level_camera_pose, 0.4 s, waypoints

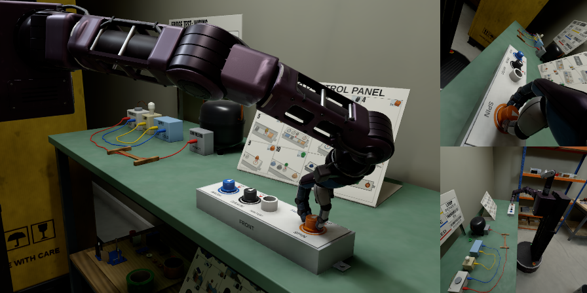R 167 312 646, 0 100 3, -42 -3 91, 20, tips 11 23 104, 20 54 104, 5 56 105, -9 36 47, -18 35 43. Base. Camera 380, 0 26 96, 100 0 0
R542578412500600503458497591020t500500500i500500500m500500500r500500500l500500500 B500500500

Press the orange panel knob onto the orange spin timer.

R542573412500600503458497591038t501490500i500511500m500510500r500499502l500500502
